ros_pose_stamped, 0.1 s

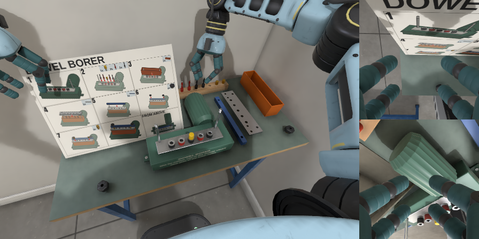R 528 -234 965, -24 23 -94, -71 -71 1, 20, tips 18 -18 131, 19 18 131, -19 18 131, -19 -18 131. L 509 239 1055, 0 0 -100, 0 -100 0, 45, tips 19 30 131, 19 -30 131, -19 -30 131, -19 30 131. Base. Head -17 52. Camera 126 -22 1295, 59 -18 -79, -29 -96 0
right_pose: {position: {x: 0.5284, y: -0.2341, z: 0.9649}, orientation: {x: -0.911, y: 0.378, z: 0.157, w: 0.059}}
right_gripper: {position: 0.0201}
right_thumb: {thumb_x: 0.0184, thumb_y: -0.0182, thumb_z: 0.1308}
right_index: {index_x: 0.0186, index_y: 0.0181, index_z: 0.1309}
right_middle: {middle_x: -0.0186, middle_y: 0.0182, middle_z: 0.1313}
right_ring: {ring_x: -0.0186, ring_y: -0.0179, ring_z: 0.1306}
left_pose: {position: {x: 0.5093, y: 0.2390, z: 1.0548}, orientation: {x: -1.000, y: 0.000, z: 0.000, w: 0.000}}
left_gripper: {position: 0.0448}
left_thumb: {thumb_x: 0.0186, thumb_y: 0.0305, thumb_z: 0.1311}
left_index: {index_x: 0.0186, index_y: -0.0305, index_z: 0.1313}
left_middle: {middle_x: -0.0186, middle_y: -0.0305, middle_z: 0.1313}
left_ring: {ring_x: -0.0186, ring_y: 0.0302, ring_z: 0.1311}
base: {forward: 0.0000, left: 0.0000, turn_left: 0.000}
head: {pan: -0.295, tilt: 0.907}

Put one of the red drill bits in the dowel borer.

right_pose: {position: {x: 0.5938, y: -0.2159, z: 0.9614}, orientation: {x: -0.870, y: 0.477, z: 0.109, w: 0.058}}
right_thumb: {thumb_x: 0.0184, thumb_y: -0.0184, thumb_z: 0.1308}
right_index: {index_x: 0.0186, index_y: 0.0179, index_z: 0.1309}
right_middle: {middle_x: -0.0186, middle_y: 0.0180, middle_z: 0.1310}
right_ring: {ring_x: -0.0186, ring_y: -0.0178, ring_z: 0.1304}
left_pose: {position: {x: 0.5096, y: 0.2394, z: 1.0545}, orientation: {x: -1.000, y: 0.000, z: 0.001, w: 0.000}}
left_gripper: {position: 0.0446}
left_thumb: {thumb_x: 0.0186, thumb_y: 0.0304, thumb_z: 0.1303}
left_index: {index_x: 0.0186, index_y: -0.0308, index_z: 0.1314}
left_middle: {middle_x: -0.0186, middle_y: -0.0308, middle_z: 0.1314}
left_ring: {ring_x: -0.0186, ring_y: 0.0309, ring_z: 0.1314}
head: {pan: -0.293, tilt: 0.907}
